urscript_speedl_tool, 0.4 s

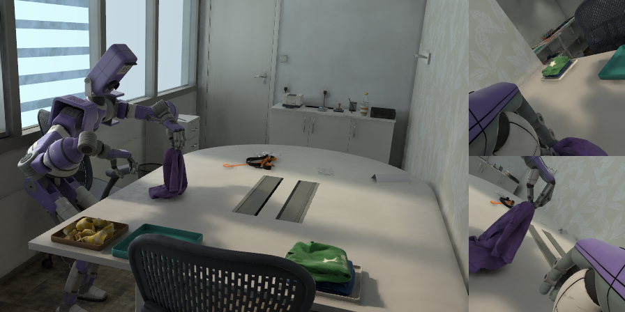R -411 589 1855, 27 94 21, 75 -34 56, 28, tips 15 25 124, 21 68 126, 4 68 125, -12 69 122. L -238 539 2124, 19 96 -20, -66 28 70, 0, tips 16 -36 125, 22 -51 126, 4 -52 125, -12 -47 122. Base. Camera 782, 1 26 97, 100 -6 0

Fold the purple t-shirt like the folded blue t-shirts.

speedl(in_tool([0.000, 0.000, 0.000, 0.00, 0.00, 0.00]), a=5) # right
rq_move(180) # right
set_thumb([0.000, 0.000, 0.000]) # right
set_index([0.000, 0.000, 0.000]) # right
set_middle([0.000, 0.000, 0.000]) # right
set_ring([0.000, 0.000, 0.000]) # right
speedl(in_tool([-0.061, -0.061, 0.148, 0.02, -0.02, -0.08]), a=5) # left
rq_move(255) # left
set_thumb([0.000, 0.000, 0.000]) # left
set_index([0.000, 0.000, 0.000]) # left
set_middle([0.000, 0.000, 0.000]) # left
set_ring([0.000, 0.000, 0.000]) # left
set_base([0.000, 0.000, 0.000])
